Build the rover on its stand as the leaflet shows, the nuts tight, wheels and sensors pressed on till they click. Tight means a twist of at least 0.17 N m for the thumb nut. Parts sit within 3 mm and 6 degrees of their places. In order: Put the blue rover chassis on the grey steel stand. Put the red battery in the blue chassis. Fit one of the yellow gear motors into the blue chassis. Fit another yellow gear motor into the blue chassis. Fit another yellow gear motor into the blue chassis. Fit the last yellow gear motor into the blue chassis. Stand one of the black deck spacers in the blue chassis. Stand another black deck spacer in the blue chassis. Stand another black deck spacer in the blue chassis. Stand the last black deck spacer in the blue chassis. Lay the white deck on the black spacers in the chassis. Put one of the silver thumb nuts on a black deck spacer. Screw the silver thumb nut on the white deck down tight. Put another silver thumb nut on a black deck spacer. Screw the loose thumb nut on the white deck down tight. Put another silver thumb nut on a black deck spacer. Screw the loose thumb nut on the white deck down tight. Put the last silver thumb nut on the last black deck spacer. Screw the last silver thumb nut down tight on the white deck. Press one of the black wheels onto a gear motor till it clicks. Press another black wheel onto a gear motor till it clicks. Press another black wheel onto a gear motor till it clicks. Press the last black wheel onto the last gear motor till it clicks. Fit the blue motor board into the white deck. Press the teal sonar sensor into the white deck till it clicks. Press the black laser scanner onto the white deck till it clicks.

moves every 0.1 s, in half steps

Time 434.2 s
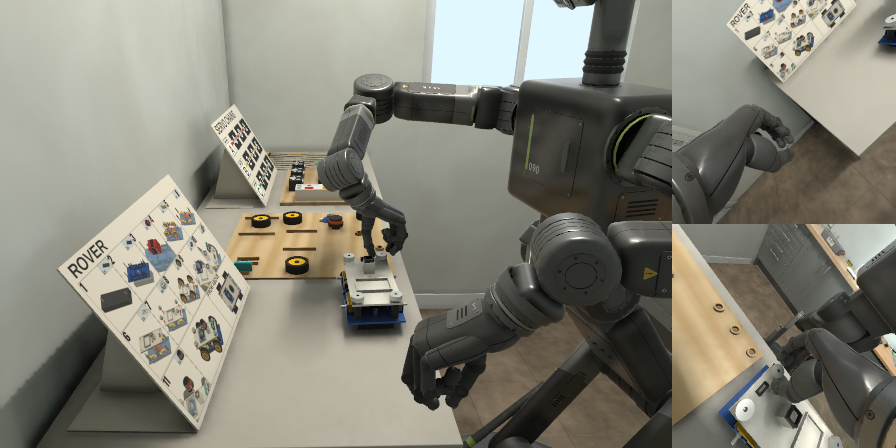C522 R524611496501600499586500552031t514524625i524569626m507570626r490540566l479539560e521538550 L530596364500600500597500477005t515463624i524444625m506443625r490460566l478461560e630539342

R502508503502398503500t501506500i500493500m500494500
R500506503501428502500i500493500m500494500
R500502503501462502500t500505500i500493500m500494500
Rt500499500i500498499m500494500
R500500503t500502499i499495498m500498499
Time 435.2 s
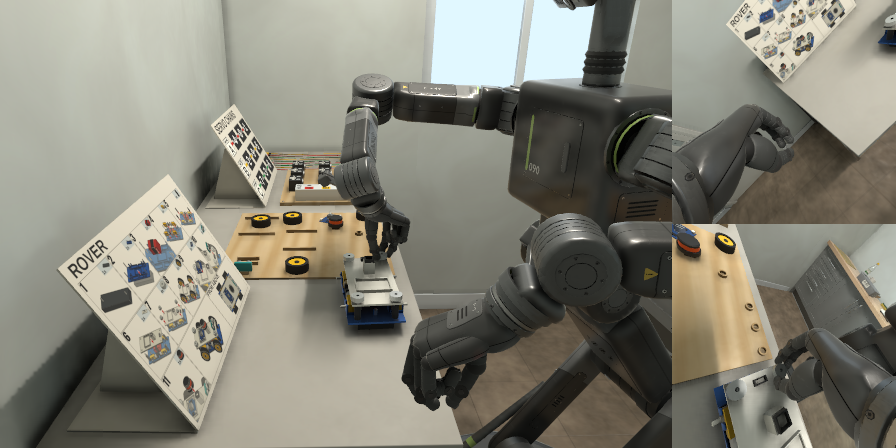C522 R524613496500600500575500566016t513531624i525561626m506562625r490540563l479539557e521538546 L531596364500600500597500477005t515463624i524444625m506443625r490460566l478461560e630540342

R501500504500628500500r500500497l500500498e517510578
R501500504498628501500t504514496r500500497l500500498
R500500503498630501500e534504600
R501500504498630501500t505514496r500501497l500501498e543498605
R501500504498630501500
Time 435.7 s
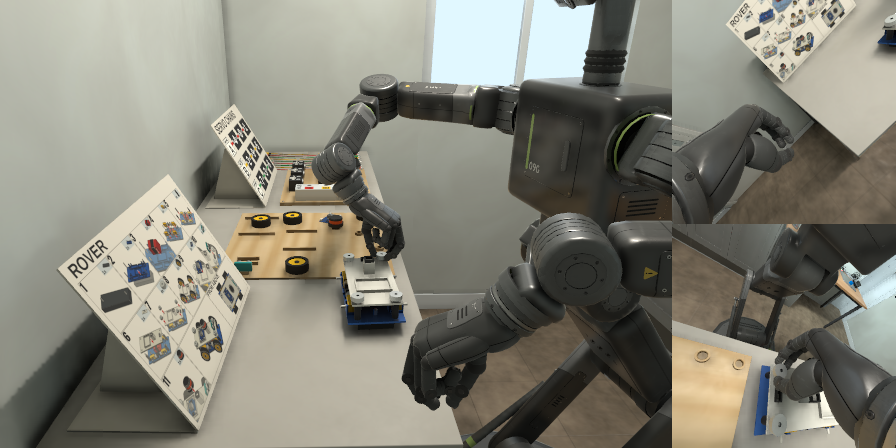C522 R524613496500600501596501473016t513531624i524561626m506562625r490540559l479540554e528539568 L531596364500600500597500477005t515463624i524444625m506443625r490460566l478461560e630539342

R501500504498628501500e557490597
R501500504498618501500r499501499l500501499 Le500502500
R501500504498608501500e550472565 Le500504500
R501500504498592501500
R501500504500574503500r500501499l500501499
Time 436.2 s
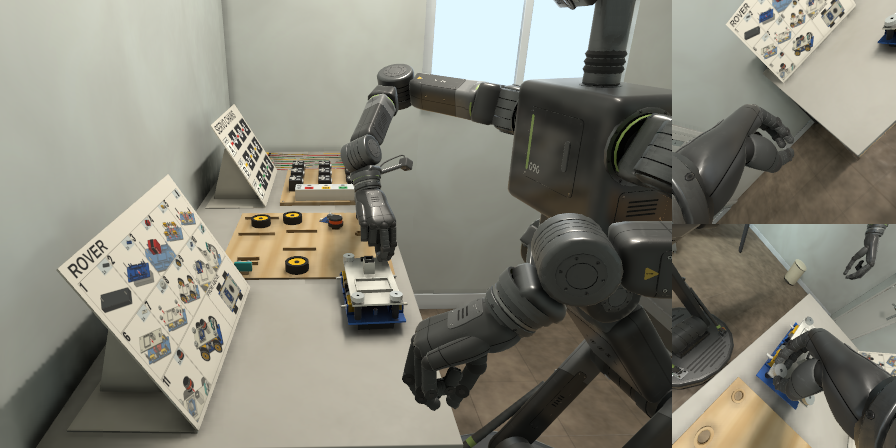C522 R524613496501600501520501402016t515531624i524561626m506562625r490541557l478541552e540535586 L531596364500600500597500477005t515463624i524444625m506443625r490460566l478461560e630539342

R502500503500564503500
R502500503500558503500e516488518
R502500503498558501500e518528524
R502500503500564500500e517552525 Le500500500
R502500503501568502500
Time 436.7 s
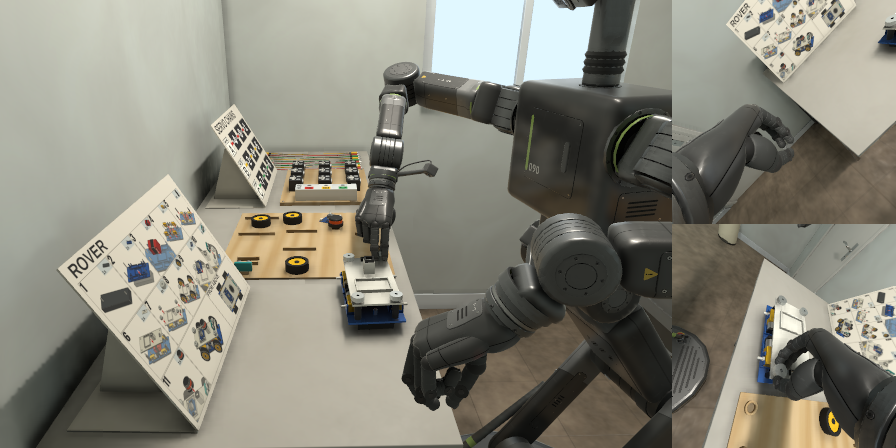C522 R524613496501600500467501405015t515531624i524561626m506562625r490542556l478542551e544536591 L531596364500600500597500477005t515463624i524444625m506443625r490460566l478461560e630540342

R502500503501570502500
R502502503501578502500
R502500503501592502500
R502500503501602502500e448538436
R503500500501614502500
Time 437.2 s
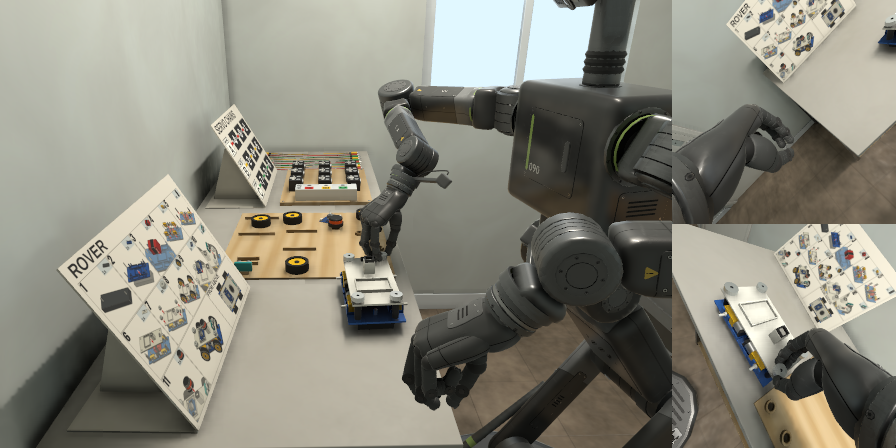C522 R525613496501600500418501443015t515531624i524561626m506562625r490542556l478542551e539546586 L531596364500600500597500477005t515463624i524444625m506443625r490460566l478461560e630539342

R503500500501624502500e423544377
R503500500501630502500e431548364
R503500500503624500500e442516366
R503500500504602502500e455480386
R501498502504574502500e469460418
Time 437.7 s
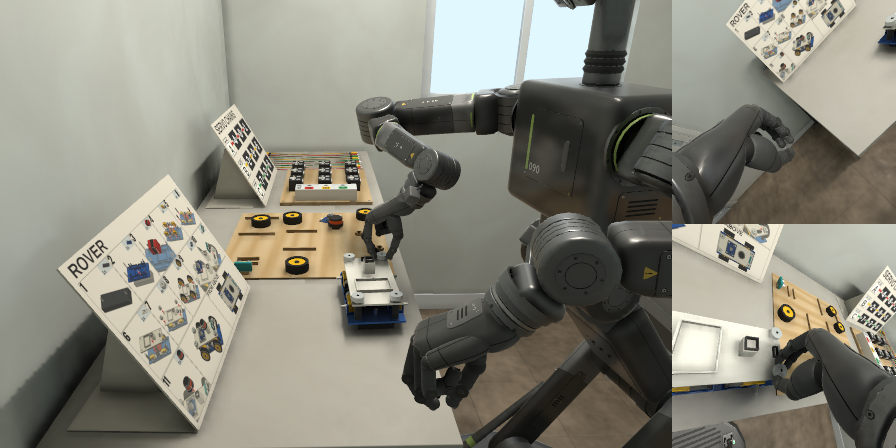C522 R525613496500600499413500549015t515531624i524561626m506562625r490542556l478542551e524552558 L531596364500600500597500477005t515463624i524444625m506443625r490460566l478461560e630539342

R501498502503540500500
hold
hold
hold
Rt504514496i498490497m500494498r500501500
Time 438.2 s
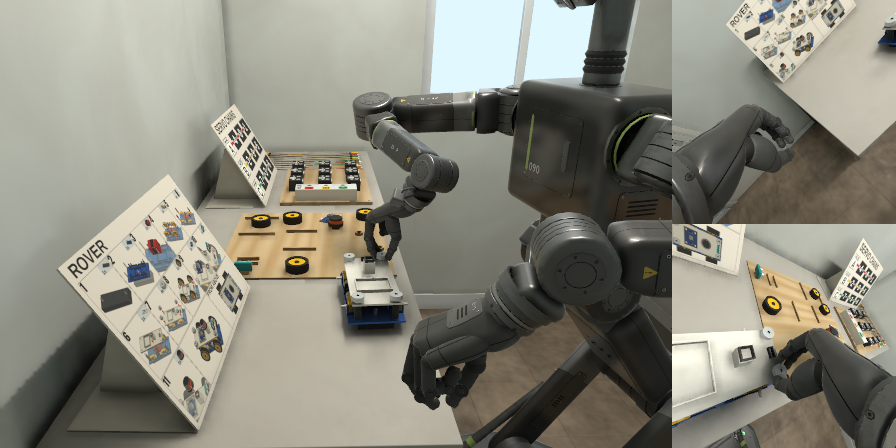C522 R525613496500600500423500563015t515531624i524561626m506562625r490542556l478542551e522549552 L531596364500600500597500477005t515463624i524444625m506443625r490460566l478461560e630539342

Rt502507498i499495498m500497499e498488494
R501498502t500499500i500501500m500500499r500499500
Rm500501500r500499500e498484494
R501496502500496500500t500498500i500501500m500501500
R500494503500476500500t500498500i500502500m500502500
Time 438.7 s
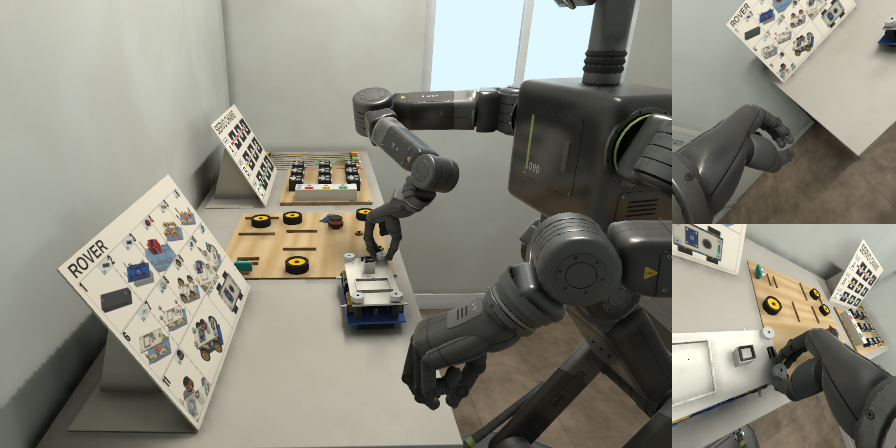C522 R525613496500600501422500563019t515529624i525563626m506564625r490542556l478542551e522546552 L531596364500600500597500477005t515463624i524444625m506443625r490460566l478461560e630539342

R500492503500450500500t500497500i500503500m500503500
R501490504500414500500t500495500i499508499m500506499r500498502l500499501e518460567
R501492504499388498500t500497500i499506499m500505500r500499506l501498505e536452596
R501494504499374498500t500498500m500503500r500499505l500498504e555456624
R502496503499372498500l501498506
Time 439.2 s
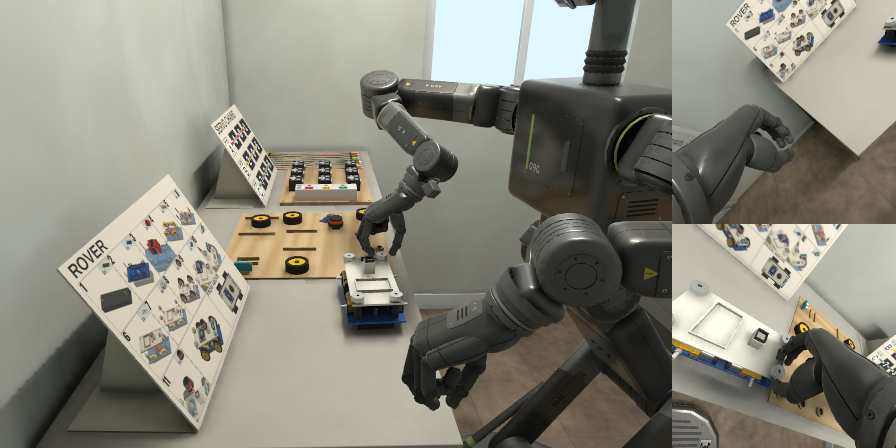C522 R525612496501600501400501494031t515524624i524570625m506570625r490540561l478540555e528537570 L531596364500600500597500477005t515463624i524444625m506443625r490460566l478461560e629539342

R502496503498376501500i500499500r500500502e576470615
R501498504498384501500r500500502l501500504
R500498503497404500500r500500502l500500502e547458552
R498498501497428500500r500500502
R497496500499446498500r500500502
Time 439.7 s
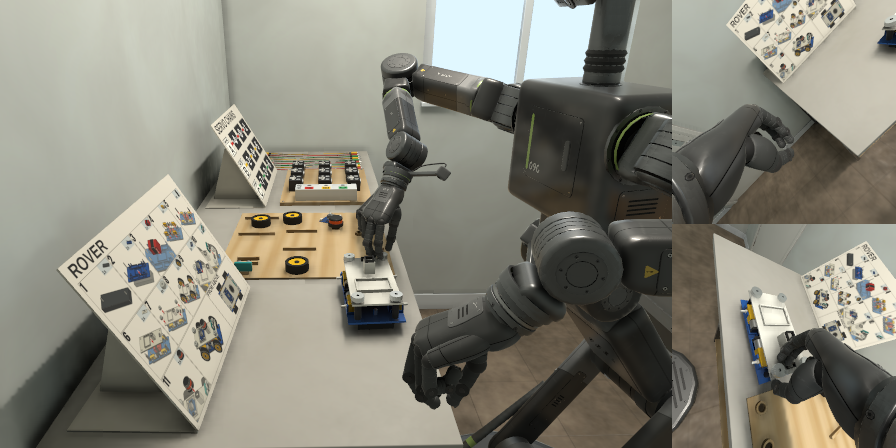C522 R525611497499600501443501418030t515524624i524569625m506570625r490540564l478539560e542528587 L531595364500600500597500477005t515463624i524444625m506443625r490460566l478461560e630539342

R498498501499450498500r500500502
R498498501499452498500
R497500502499454498500e490442465
R497498502500458500500e492468473
R497498502500460500500e497506500
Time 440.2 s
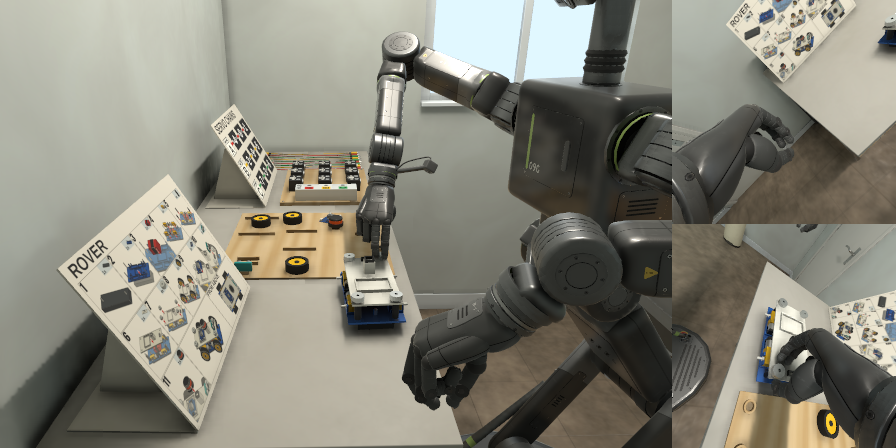C522 R525611497500600501479501402030t515524624i524569625m506570625r490540566l478539560e541516582 L531596364500600500597500477005t515463624i524444625m506443625r490460566l478461560e630539342

R500498500500460500500
R501500502500460500500e501562527
R501500502500462500500
R501500504499462498500e498560514
R500498500499446498500e490570507
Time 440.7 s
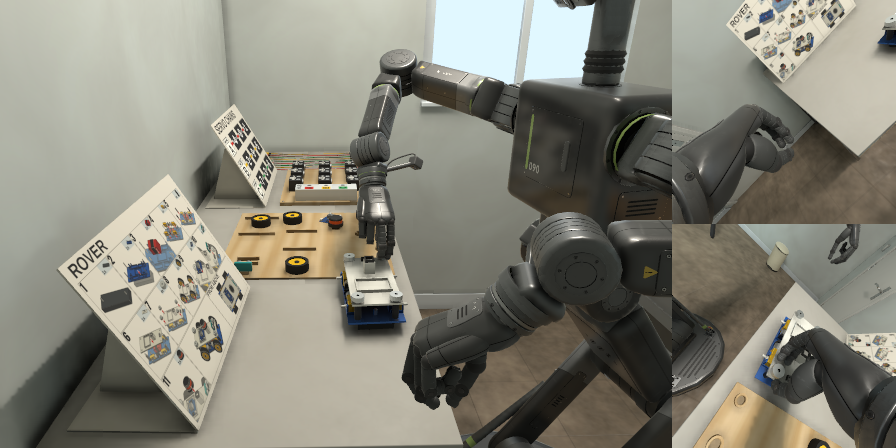C522 R524611497500600501512501401030t515524624i524569625m506570625r490540566l478539560e540528586 L531596364500600500597500477005t515463624i524444625m506443625r490460566l478461560e630539342

R500500503500420500500
R498498501500396500500
R500500500500380500500
R500498497499372498500
R499500498500370500500e444506394
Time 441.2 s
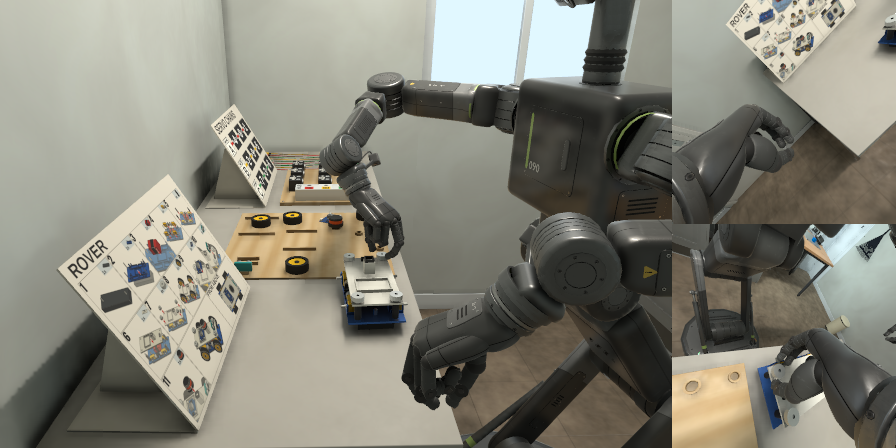C522 R524611497500600500584500445030t515524624i524569625m506570625r490540566l478539560e531540574 L530596364500600500597500477005t515463624i524444625m506443625r490460566l478461560e629539342

R500500500500368500500
R500498500503370500500e460492392
R501500502503370500500e470478399
R500502503501370502500
R500506503501376502500t500503500i500497500m500497500e487478424
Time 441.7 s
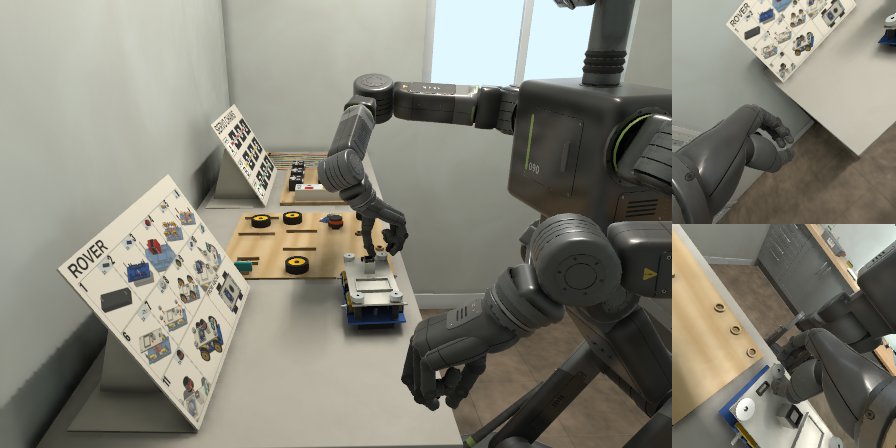C522 R524611496501600499585500552030t515524624i524569625m506570625r490540566l478539560e521538549 L530596364500600500597500477005t515463624i524444625m506443625r490460566l478461560e630539342

R500508503501400502500t500504500i500496500m500496500
R500506503502428503500t500504500i500496500m500496500
R501504504501464502500t500504500i500496500m500495500
R501500502501486502500t500504500i500496500m500496500
Ri500495500m500495500
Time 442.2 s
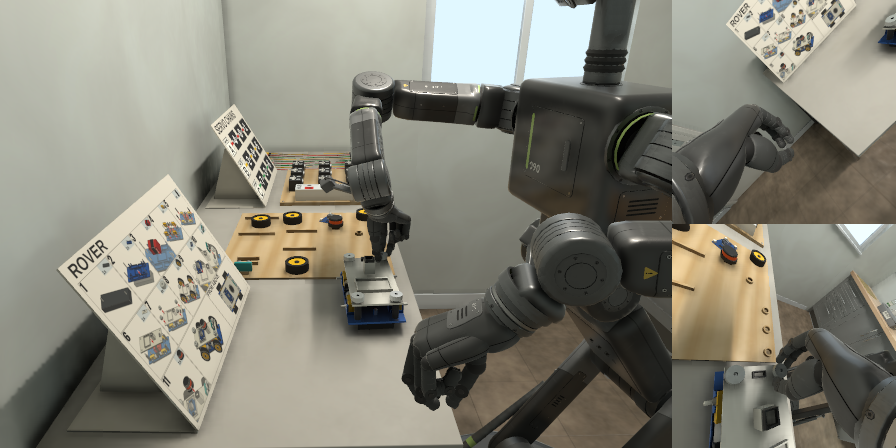C522 R524613496500600501547499588020t515529624i524564625m506564625r490540566l478539560e520536542 L531596364500600500597500477005t515463624i524444625m506443625r490460566l478461560e629539342

R501498502500508500500t501500500i500499500m500499500
R500500503498530501500t501505499i499498499m500497499r500500499l500500499
R500500503498560501500t501511497i499495498m500495497r500500497l501500497
R500500503498594501500t501514496i499494498m500493497e505508539
R500500503500616500500i499494498r500500497l501501497
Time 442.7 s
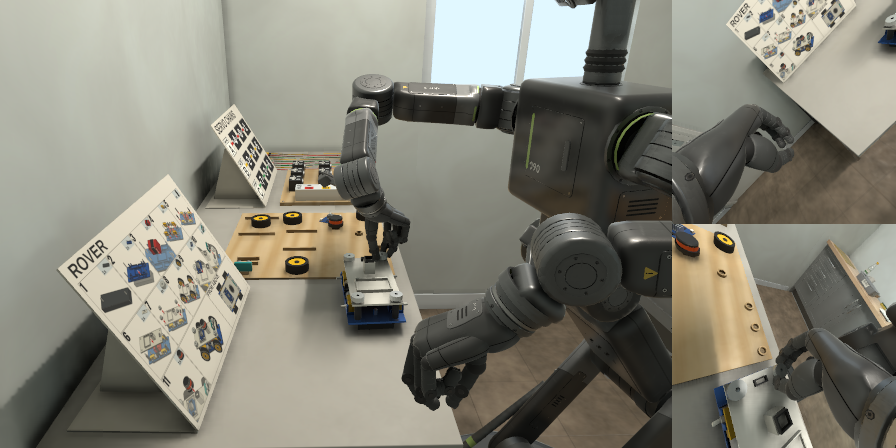C522 R524613496500600500575500566016t515531624i524562625m507563625r490540563l479539557e521538546 L531596364500600500597500477005t515463624i524444625m506443625r490460566l478461560e629539342

R500498503500628500500t502513496i499493498m499493497r500500497l501501497
R501498504498628501500r500500497e524512590
R501500504498630501500r500500497l500500498
R501500504498630501500r500500497l500500498e543496601
R502498503498630501500 Le500500500
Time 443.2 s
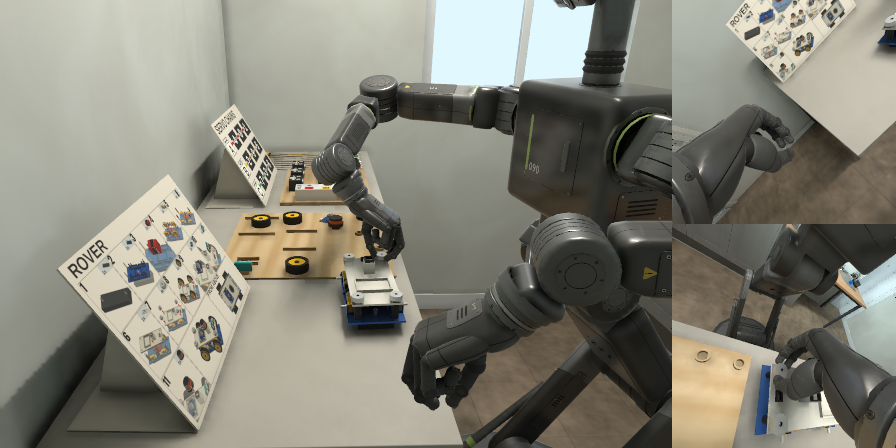C522 R524613496500600501592501461016t514532624i524562625m506563625r490540559l479540554e528540569 L531596364500600500597500477005t515463624i524444625m506443625r490460566l478461560e630539342

R502498503498624501500m500493498r500501498l500501498e556484596
R502500503498616501500
R502498503498606501500
R501500502498590501500r499501499l500501499e537470542
R501500502498574501500
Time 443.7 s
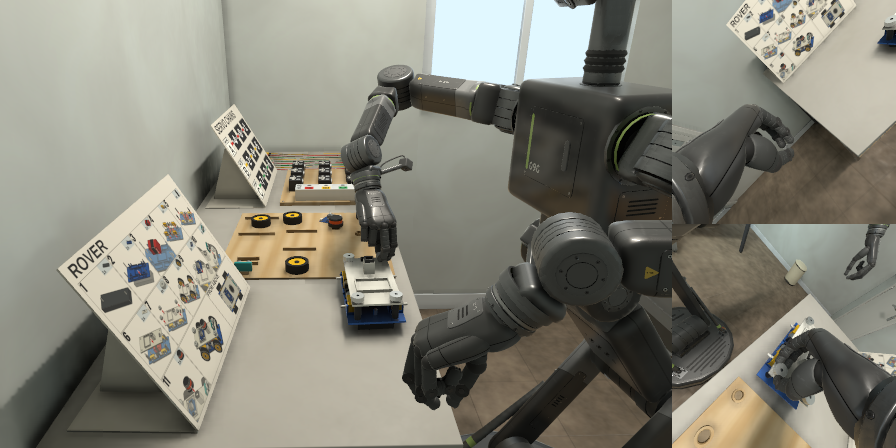C522 R524613496500600501521501402016t514532624i524562625m506563625r490541557l479541551e540535586 L531596364500600500597500477005t515463624i524444625m506443625r490460566l478461560e630539342

R501500502500562503500
R502498503500558500500r500502499e514488512
R502500503500558500500e517528522
R502500503500564500500e518554527 Le500498500
R501500502500570500500
